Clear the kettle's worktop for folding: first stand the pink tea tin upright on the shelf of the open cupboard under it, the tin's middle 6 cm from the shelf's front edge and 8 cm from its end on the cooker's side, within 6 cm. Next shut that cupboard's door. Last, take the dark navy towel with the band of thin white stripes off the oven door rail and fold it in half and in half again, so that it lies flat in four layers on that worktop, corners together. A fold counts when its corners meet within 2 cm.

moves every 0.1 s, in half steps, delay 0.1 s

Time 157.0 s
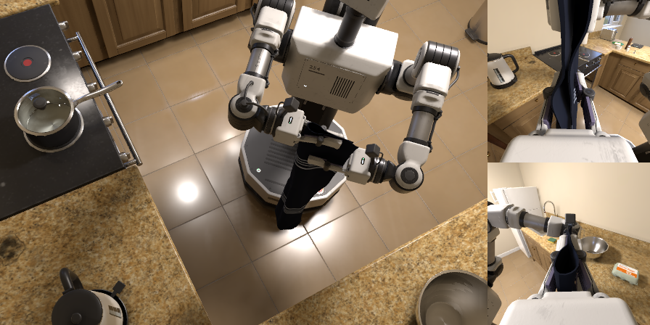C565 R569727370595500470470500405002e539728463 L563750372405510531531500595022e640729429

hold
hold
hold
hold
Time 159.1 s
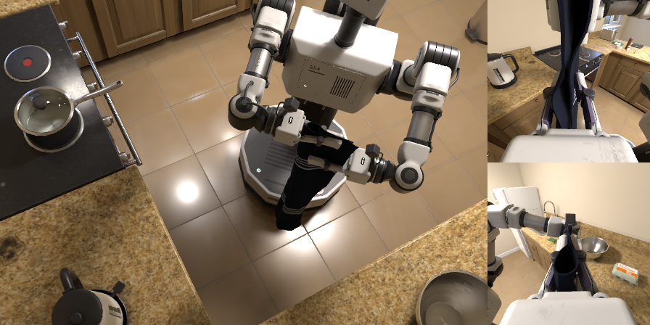C565 R569727370595500470470500405002e539728463 L563750372405510531531500595022e640729429

hold
hold
hold
hold
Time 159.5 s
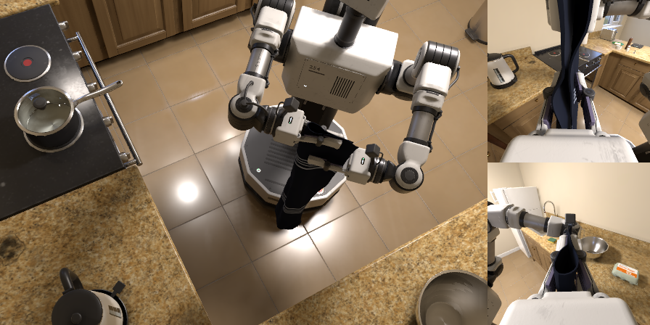C565 R569727370595500470470500405002e539728463 L563750372405510531531500595022e640729429

hold
hold
hold
hold
hold
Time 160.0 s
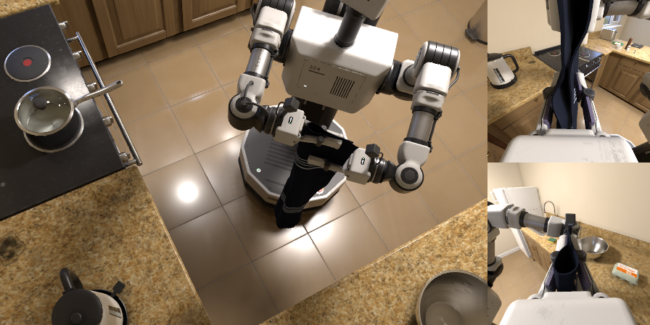C565 R569727370595500470470500405002e539728463 L563750372405510531531500595022e640729429

hold
hold
hold
hold
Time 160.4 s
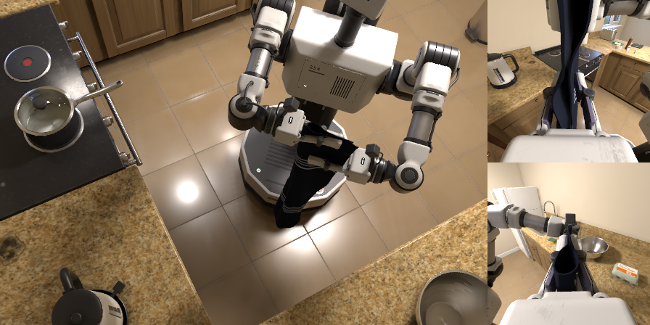C565 R569727370595500470470500405002e539728463 L563750372405510531531500595022e640729429

hold
hold
hold
hold
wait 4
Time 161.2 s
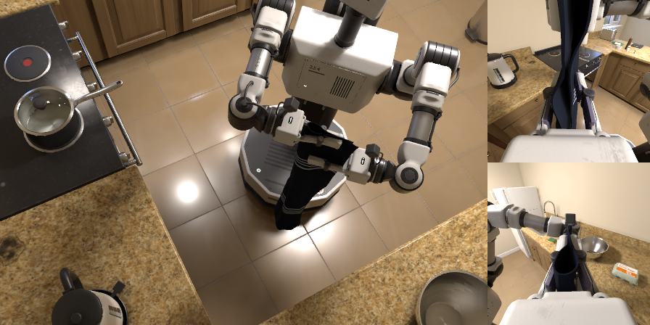C565 R569727370595500470470500405002e539728463 L563750372405510531531500595022e640729429

L497528504
L495558503
L493574503
L493572503
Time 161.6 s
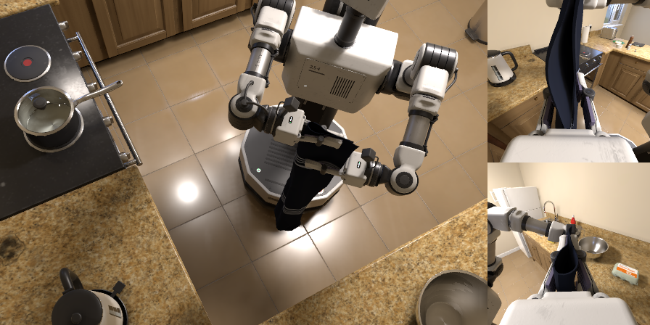C565 R569727370595500470470500405002e539728463 L563758372405510531531500595022e639729428

L495576505
L499582506
L499586504
L500588502
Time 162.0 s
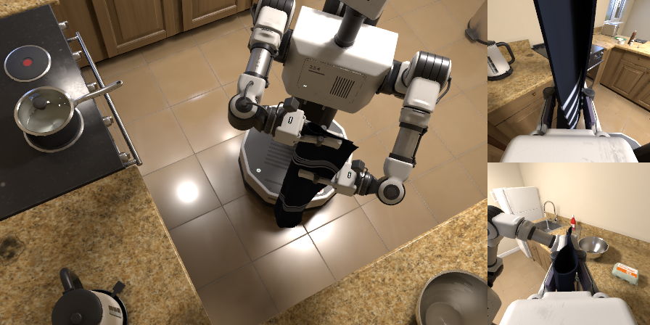C565 R569727370595500470470500405002e539728463 L562774373405510530531500595022e636733425

L500590502
L502590502
L502590502
L502590502
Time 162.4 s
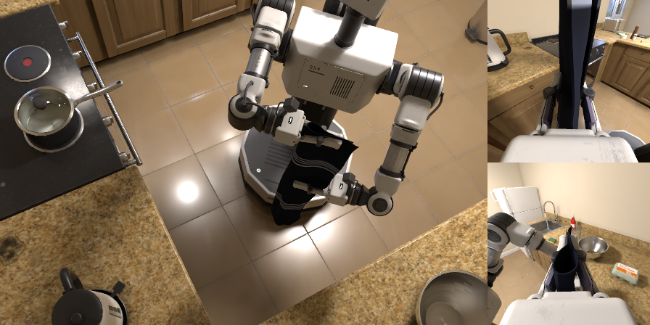C565 R569727370595500469469500405002e539728463 L562793373405510531531500595022e632739417

L500590502
L500590502
L500590502
L502588502
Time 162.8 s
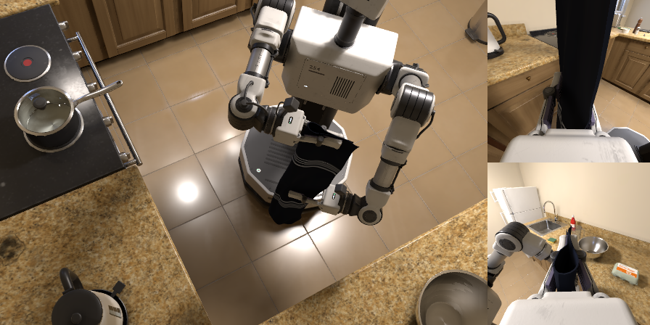C565 R569727370595500469469500405002e539728464 L561812373405510531531500595022e629748409

L502588502
L502590502
L502586502
L502582502
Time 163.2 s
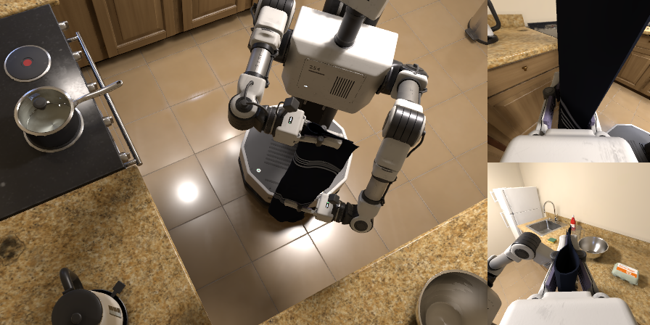C565 R569727370595500469469500405002e539728464 L562831373405510531531500595022e627759400

L502574502
L502566502
L504562501
L504560501
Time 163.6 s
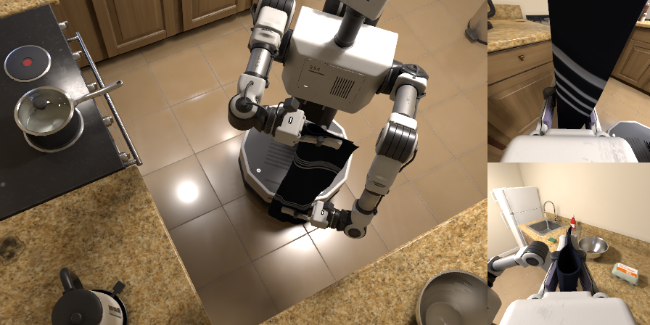C565 R569727370595500469469500405002e539728464 L562846373405510531531500595022e625771394

L502560500
L502560502
L504560503
L504556503
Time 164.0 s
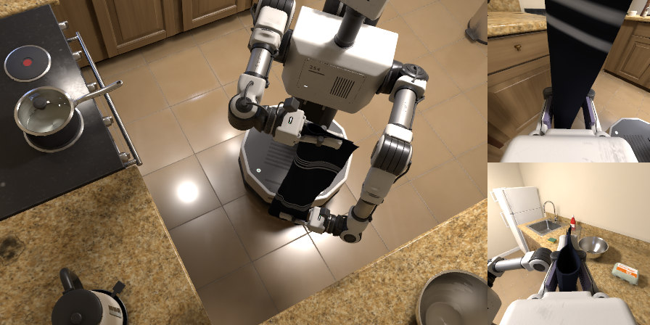C565 R569727370595500469469500405002e539728464 L562859373405510531531500595022e625782389

L502534500
hold
hold
hold
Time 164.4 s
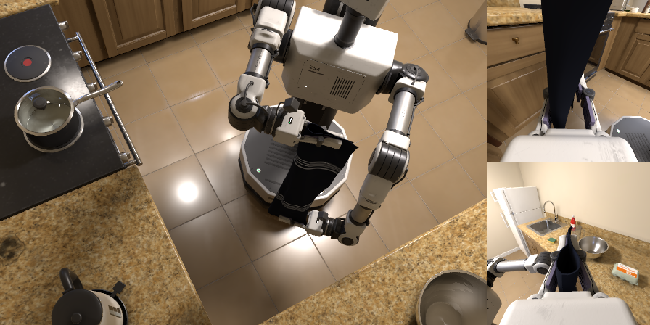C565 R569727370595500470470500405002e539728464 L562866372405510531531500595022e625788387

hold
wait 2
L500498502
hold
hold
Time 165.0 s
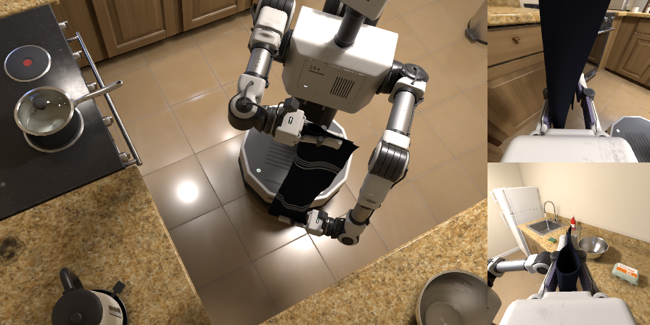C565 R569727370595500470470500405002e539728464 L562866372405510531531500595022e625788387

hold
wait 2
L502498500498500500514
L506498499498500500530
L508498499
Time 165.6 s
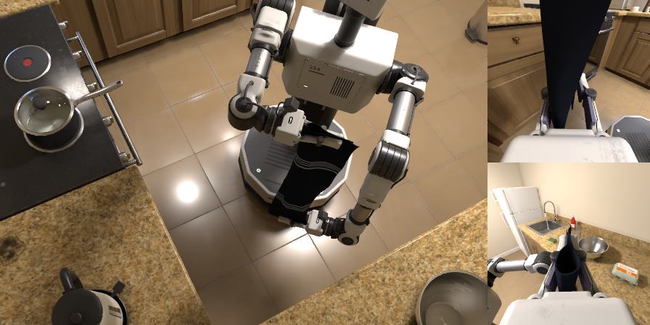C565 R569727370595500470470500405002e539728464 L562866372405510531531500595026e625788387

L510498500500500500526
L510498500
L510498500500500500533
L508498499
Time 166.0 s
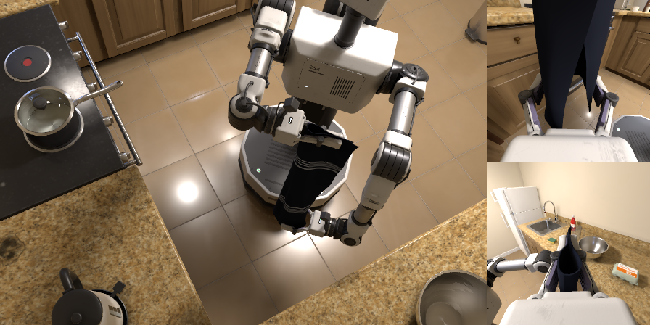C565 R569727370595500470470500405002e539728464 L564865372405511530531500595075e627788387

L506498499
L504498501
hold
hold
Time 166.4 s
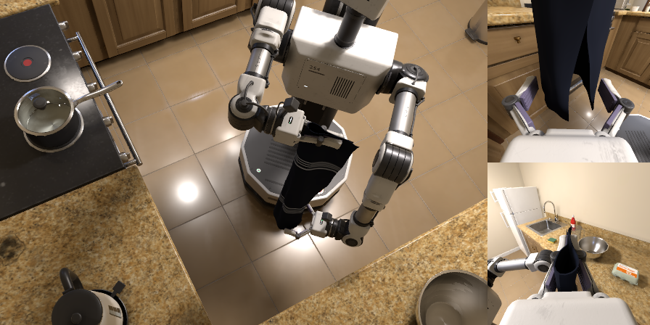C565 R569727370595500470470500405002e539728464 L566865371405511531531500595096e628788386

hold
hold
hold
hold
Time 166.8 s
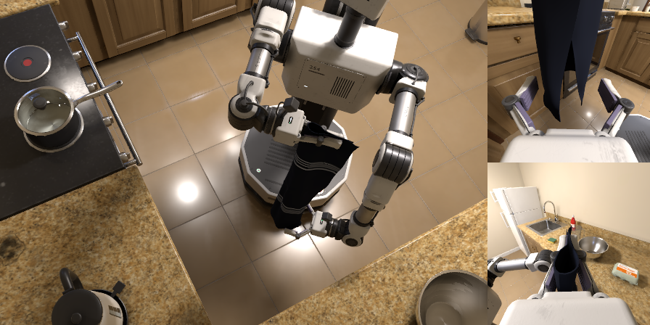C565 R569727370595500470470500405002e539728464 L566865371405511530531500595096e628788386

hold
hold
hold
hold
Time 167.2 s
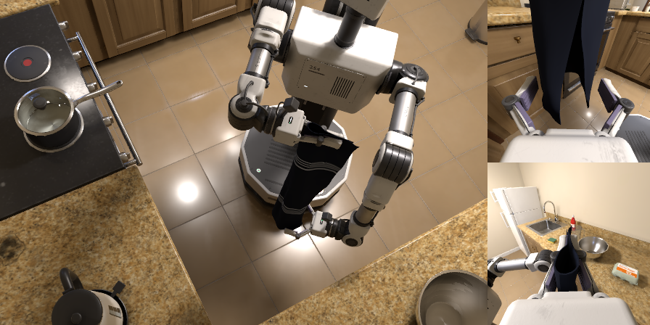C565 R569727370595500470470500405002e539728464 L566865371405511530531500595096e628788386

hold
hold
hold
hold
hold
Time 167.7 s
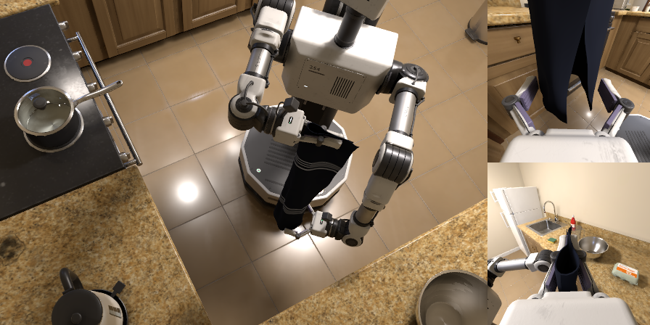C565 R569727370595500470470500405002e539728464 L566865371405511530531500595096e628788386

hold
hold
hold
hold
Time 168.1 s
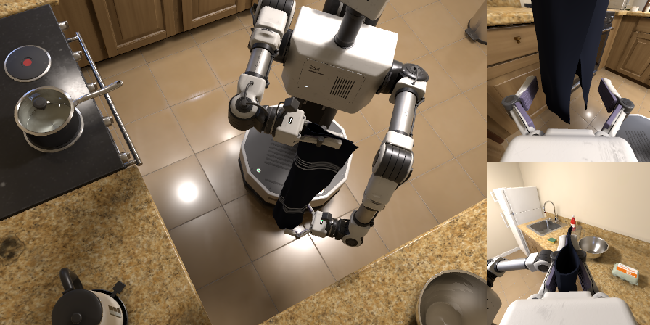C565 R569727370595500470470500405002e539728464 L566865371405511530531500595096e628788386

hold
hold
hold
hold
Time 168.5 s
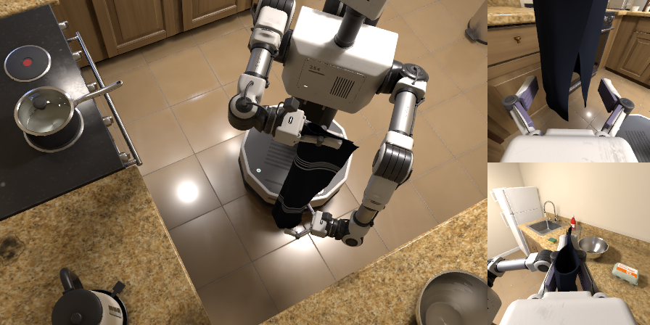C565 R569727370595500470470500405002e539728464 L566865371405511530531500595096e628788386

hold
hold
hold
hold
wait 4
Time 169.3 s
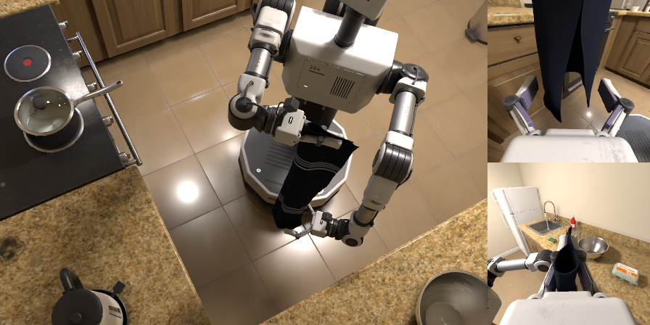C565 R569727370595500470470500405002e539728464 L566865371405511530531500595096e628788386

hold
hold
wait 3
L510526503506492499500
L519552505512486498500
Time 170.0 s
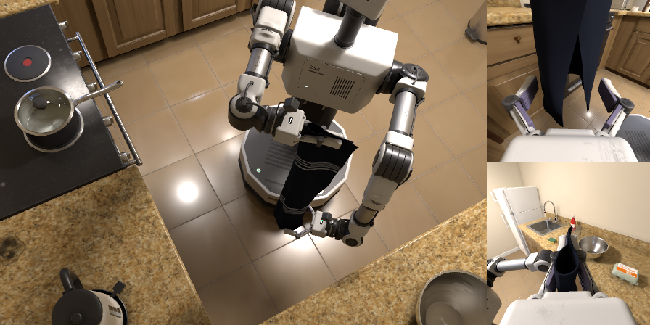C565 R569727370595500470470500405002e539728464 L566865371405511530531500595096e628788386

L525566506517482496500
L523560506517482496500
L516538504510488498500
hold
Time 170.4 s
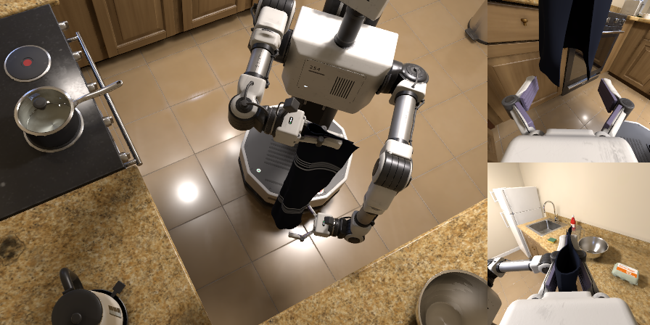C565 R569727370595500470470500405002e539728464 L570879372402510520519488598096e630797383

hold
L500498502500500498460
L502498502500500498460
L502498502500500500460
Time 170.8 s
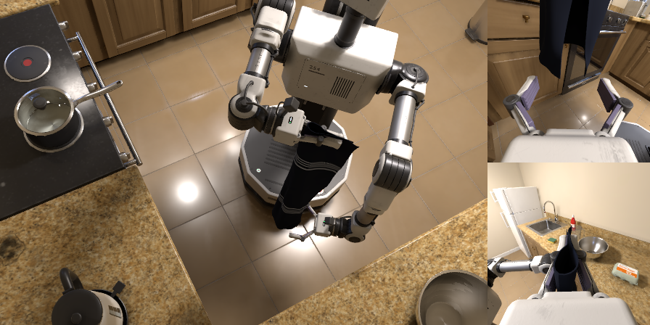C565 R569727370595500470470500405002e539728464 L571879372402510519518488598088e631798383

L500498502498500500460
L500498502500500500460
L500498502500500500460
hold
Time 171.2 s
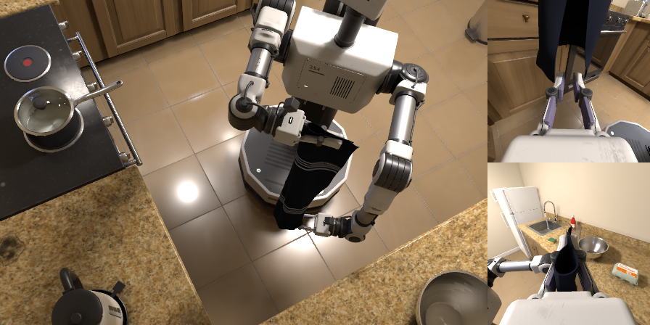C565 R569727370595500470470500405002e539728464 L571879372402510519518488598015e631798383

hold
L502494502500498500500
L503476505506492499500
L505456507510486498500
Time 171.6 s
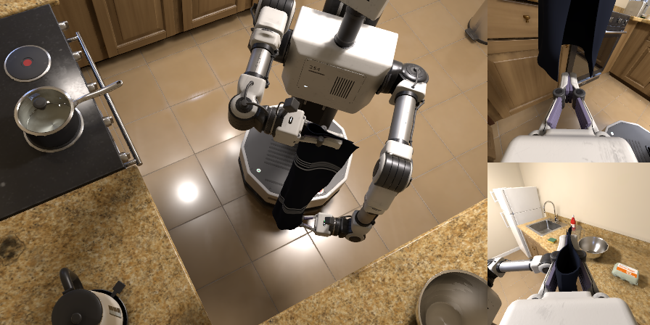C565 R569727370595500470470500405002e539728464 L571879372402510518517488598000e631797383

L505444509512484500500
L505440507510486500500
L502440502502492500500
L498436498493498503500
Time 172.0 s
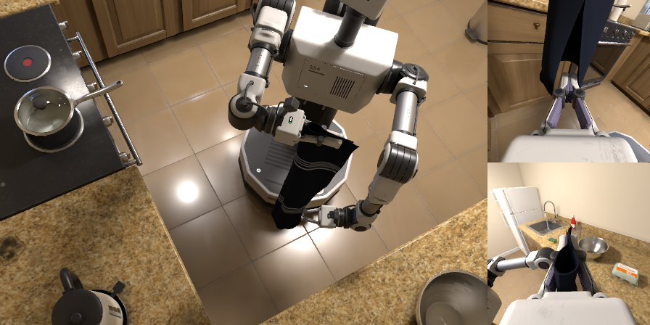C565 R569727370595500470470500405002e539728464 L572869373401510509507480598000e631786386

L497436495489502504500
L497434495487504504500
L495434493487504504500
L495434493487504504500
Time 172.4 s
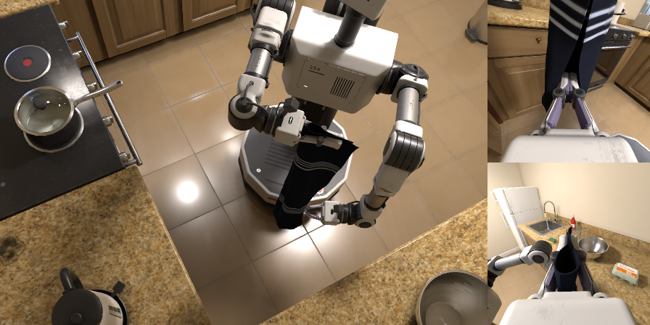C565 R569727370595500470470500405002e539728464 L571854372401509508507488599000e631775389

L497434495487504504500
L497440495487504504500
L498462498
L498484500
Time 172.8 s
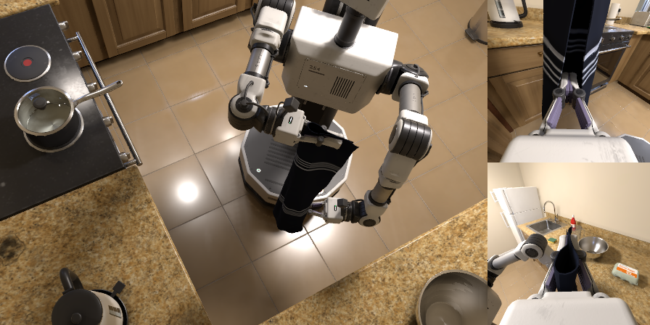C565 R569727370595500470470500405002e539728464 L570843370401508510509495599000e632765394

hold
hold
hold
hold
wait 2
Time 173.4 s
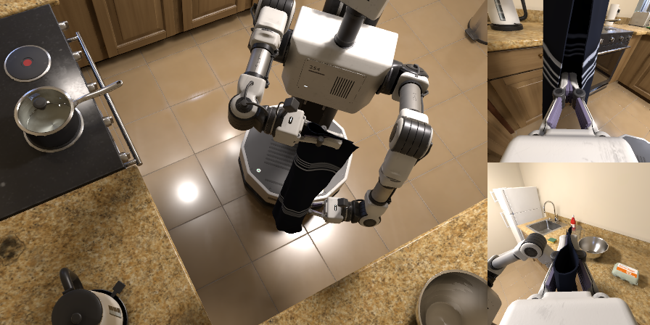C565 R569727370595500470470500405002e539728464 L570841370401507510510496599000e633764394

hold
R504498503 L485498504498502500500
R508498501 L469496505498504502500
R510498502 L461496506498504502500
R510500500 L461496504498504500500
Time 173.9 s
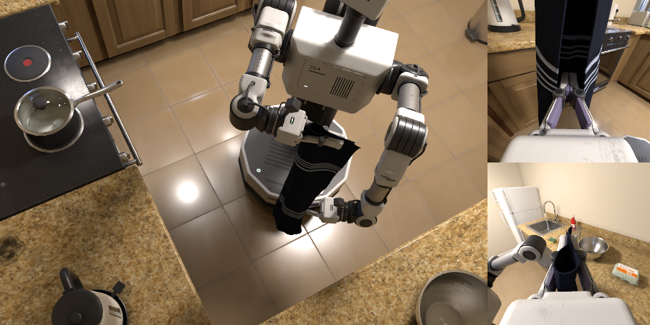C565 R570727370595500470470500405002e539728463 L567841370401507511511497599000e629765395

R510498500 L461496504498504500500
R510498500 L461496504
R510498502 L461498504498502500500
R510500502 L463498504498504500500
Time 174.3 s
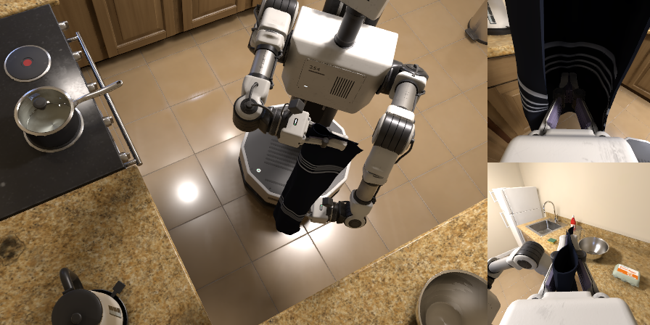C565 R572727369595500470470500405002e541728463 L557840371401507514514498599000e622766398

R510498502 L463496504498504502500
R510498500 L465496505498504502500
L477498505
hold
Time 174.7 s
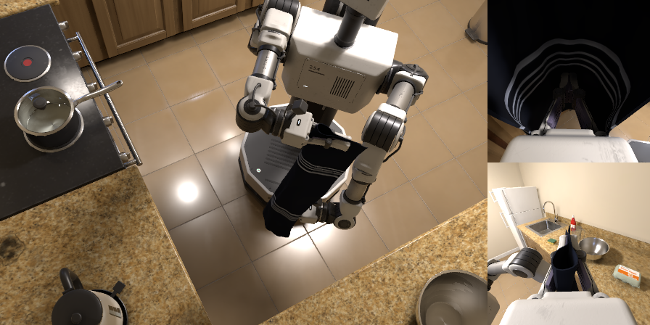C565 R574727369595500470470500405002e542728463 L550840371402507518518500598000e616768401

hold
hold
hold
hold
hold
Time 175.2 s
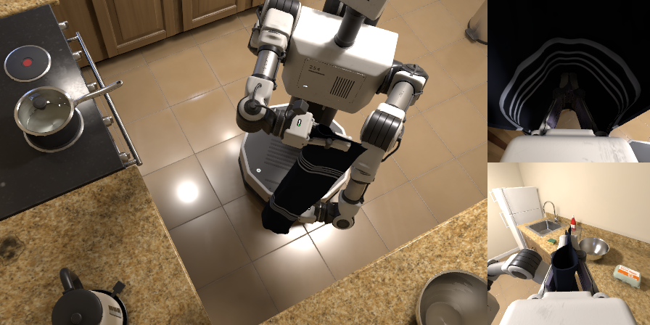C565 R574727369595500470470500405002e542728462 L549840372402507517517500598000e615768401

hold
hold
hold
hold
R499500504 L506520503500500498500
